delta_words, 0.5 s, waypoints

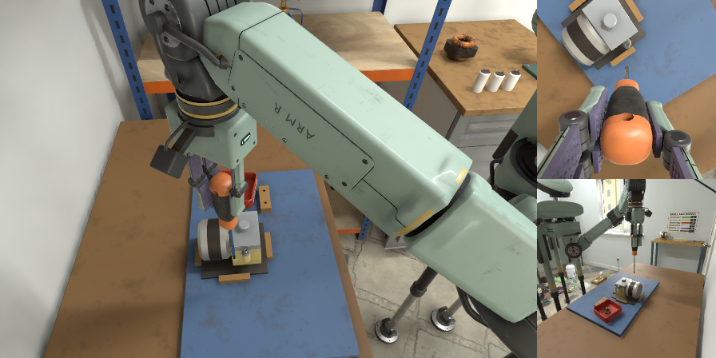R -61 356 301, 0 100 0, 87 0 -50, 31. Camera 632, 0 73 69, 100 0 0

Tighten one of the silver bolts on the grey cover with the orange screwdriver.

R right 21 up 1 away 28 ccw 53 close 11
